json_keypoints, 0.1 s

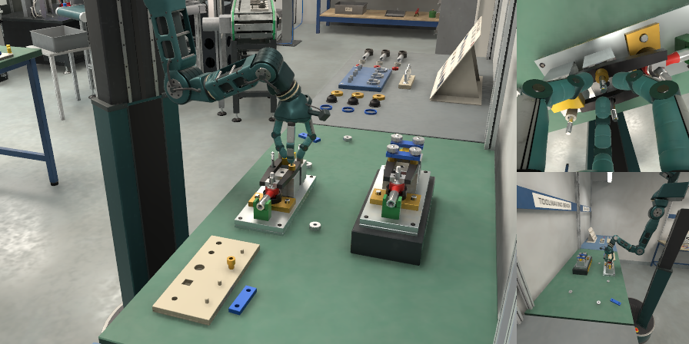R 402 144 131, 4 -6 -100, -34 -94 5, 26, tips 0 -22 152, 18 11 152, -18 11 153. Base. Camera 1330 -767 699, -68 59 -43, 66 75 -2
{"arm": {"points": [397.9, 151.2, 250.3, 410.0, 165.2, 129.6, 394.3, 122.0, 131.7], "thumb": [0.0, -21.7, 152.3], "index": [18.2, 10.5, 152.5], "middle": [-18.4, 10.6, 152.6]}, "base": [0.0, 0.0, 0.000]}

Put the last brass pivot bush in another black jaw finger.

{"arm": {"points": [405.7, 135.6, 286.3, 418.8, 149.8, 165.5, 400.3, 105.9, 167.7], "thumb": [0.0, -22.3, 152.1], "index": [19.1, 10.9, 152.5], "middle": [-19.3, 11.0, 152.6]}, "base": [-0.1, 0.0, 0.000]}
